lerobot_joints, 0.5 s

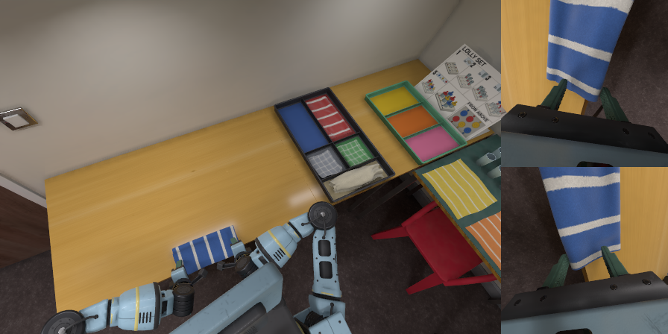R joints 132 33 -108 138 -128 86 20, 440 -117 832, 55 0 -83, 83 0 55, 61. L joints 139 30 -116 138 -126 80 25, 443 111 831, 55 0 -83, -83 0 -55, 63. Torso joints 316. Base. Camera 251 -48 1943, 41 -22 -89, -41 -91 4
{"right_j1.pos": 131.8, "right_j2.pos": 33.5, "right_j3.pos": -108.3, "right_j4.pos": 138.4, "right_j5.pos": -127.6, "right_j6.pos": 85.9, "right_j7.pos": 19.8, "right_grip.pos": 56, "left_j1.pos": 139.2, "left_j2.pos": 29.8, "left_j3.pos": -115.5, "left_j4.pos": 137.5, "left_j5.pos": -126.1, "left_j6.pos": 79.7, "left_j7.pos": 24.6, "left_grip.pos": 57, "t1.pos": 315.9, "forward.pos": 0.0, "left.pos": 0.0, "turn_left.pos": 0.0}

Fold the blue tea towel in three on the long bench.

{"right_j1.pos": 133.0, "right_j2.pos": 33.9, "right_j3.pos": -107.0, "right_j4.pos": 139.4, "right_j5.pos": -125.8, "right_j6.pos": 86.8, "right_j7.pos": 19.7, "right_grip.pos": 43, "left_j1.pos": 140.7, "left_j2.pos": 30.2, "left_j3.pos": -113.9, "left_j4.pos": 138.1, "left_j5.pos": -123.5, "left_j6.pos": 80.2, "left_j7.pos": 23.8, "left_grip.pos": 40, "t1.pos": 315.9, "forward.pos": 0.0, "left.pos": 0.0, "turn_left.pos": 0.0}
